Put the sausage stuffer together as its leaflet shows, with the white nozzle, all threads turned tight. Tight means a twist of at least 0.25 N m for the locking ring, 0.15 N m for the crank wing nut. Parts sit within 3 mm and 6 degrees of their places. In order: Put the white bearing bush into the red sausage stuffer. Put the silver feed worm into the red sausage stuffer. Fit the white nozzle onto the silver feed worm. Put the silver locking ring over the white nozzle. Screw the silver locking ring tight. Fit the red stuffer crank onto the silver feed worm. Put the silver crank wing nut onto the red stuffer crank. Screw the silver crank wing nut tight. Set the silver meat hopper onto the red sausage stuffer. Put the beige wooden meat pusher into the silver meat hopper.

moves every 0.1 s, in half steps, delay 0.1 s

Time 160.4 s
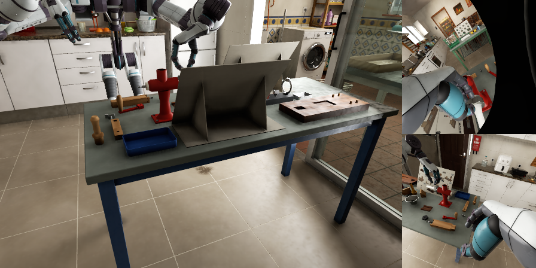C528 R356538545529594520539508408046t522525653i534591655m509591655e229537584 L482559502497600500590503543014t521460653i534425655m509425655e482527614

L517498466
L517500466
L512500476
hold
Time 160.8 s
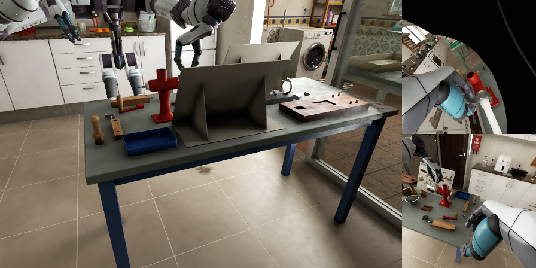C528 R356538545528594520539508408046t522525653i534591655m509591655e229537584 L486559495497600500590503543014t521460653i534425655m509425655e472513605

hold
hold
hold
hold
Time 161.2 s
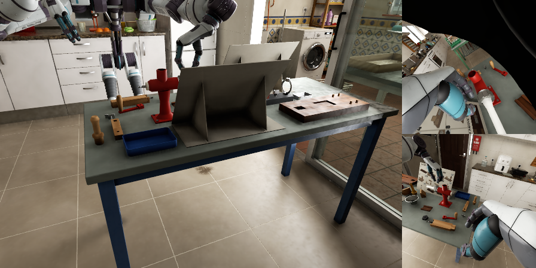C528 R355538545529594520539508408046t522525653i534591655m509591655e229537585 L486559494498600500590502543014t521460653i534425655m509425655e469509603

L497530497501504498500
L496540499e461474477
L496524499501502498500
hold
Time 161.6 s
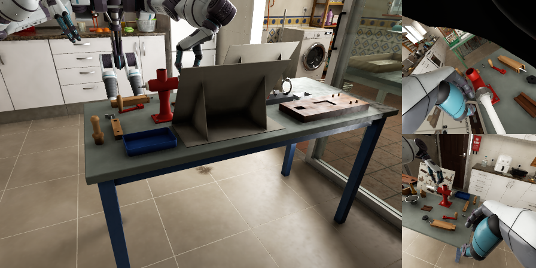C528 R355538545529594520539508408046t522525653i534591655m509591655e229537585 L486564494498600500591502542014t521460653i534425655m509425655e465506600

hold
hold
hold
hold
